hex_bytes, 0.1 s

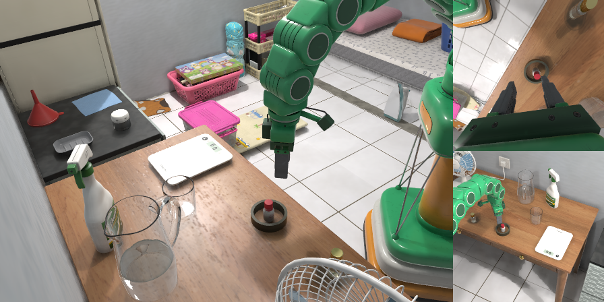R 95 560 696, -1 100 0, -21 0 -98, 53. Camera 717, -4 59 80, 100 6 0

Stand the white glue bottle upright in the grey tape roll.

done
